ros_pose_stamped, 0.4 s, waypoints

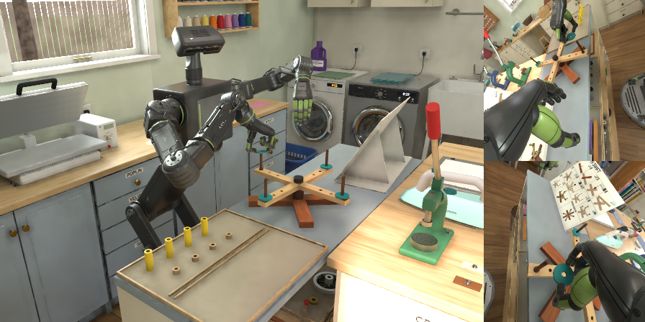R 356 -46 157, 0 0 -100, 60 80 0, 24, tips 16 20 107, 17 72 108, 6 45 64, -10 42 57, -22 41 52. L 318 291 205, -1 0 -100, -46 89 0, 72, tips 15 -3 124, 21 -90 125, 4 -90 126, -12 -91 121, -28 -93 108. Base. Camera 1088 -1209 663, -54 76 -36, 82 57 -2
right_pose: {position: {x: 0.3562, y: -0.0463, z: 0.1569}, orientation: {x: -0.318, y: -0.948, z: 0.002, w: 0.000}}
right_gripper: {position: 0.0235}
right_thumb: {thumb_x: 0.0164, thumb_y: 0.0201, thumb_z: 0.1067}
right_index: {index_x: 0.0169, index_y: 0.0725, index_z: 0.1078}
right_middle: {middle_x: 0.0063, middle_y: 0.0449, middle_z: 0.0641}
right_ring: {ring_x: -0.0104, ring_y: 0.0420, ring_z: 0.0571}
right_little: {little_x: -0.0218, little_y: 0.0415, little_z: 0.0519}
left_pose: {position: {x: 0.3176, y: 0.2908, z: 0.2049}, orientation: {x: 0.238, y: -0.971, z: 0.000, w: 0.003}}
left_gripper: {position: 0.0722}
left_thumb: {thumb_x: 0.0152, thumb_y: -0.0032, thumb_z: 0.1242}
left_index: {index_x: 0.0211, index_y: -0.0904, index_z: 0.1253}
left_middle: {middle_x: 0.0042, middle_y: -0.0903, middle_z: 0.1255}
left_ring: {ring_x: -0.0124, ring_y: -0.0914, ring_z: 0.1214}
left_little: {little_x: -0.0281, little_y: -0.0929, little_z: 0.1079}
base: {forward: 0.0000, left: 0.0000, turn_left: 0.000}

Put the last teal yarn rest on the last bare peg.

right_pose: {position: {x: 0.3566, y: -0.0382, z: 0.1551}, orientation: {x: -0.320, y: -0.947, z: 0.000, w: -0.002}}
right_gripper: {position: 0.0082}
right_thumb: {thumb_x: 0.0174, thumb_y: 0.0251, thumb_z: 0.1047}
right_index: {index_x: 0.0175, index_y: 0.0678, index_z: 0.1065}
right_middle: {middle_x: 0.0063, middle_y: 0.0449, middle_z: 0.0640}
right_ring: {ring_x: -0.0106, ring_y: 0.0423, ring_z: 0.0570}
right_little: {little_x: -0.0214, little_y: 0.0415, little_z: 0.0517}
left_pose: {position: {x: 0.3175, y: 0.2908, z: 0.2049}, orientation: {x: 0.238, y: -0.971, z: 0.000, w: 0.003}}
left_gripper: {position: 0.0719}
left_thumb: {thumb_x: 0.0152, thumb_y: -0.0031, thumb_z: 0.1250}
left_index: {index_x: 0.0212, index_y: -0.0903, index_z: 0.1258}
left_middle: {middle_x: 0.0043, middle_y: -0.0904, middle_z: 0.1255}
left_ring: {ring_x: -0.0124, ring_y: -0.0911, ring_z: 0.1212}
left_little: {little_x: -0.0281, little_y: -0.0931, little_z: 0.1079}
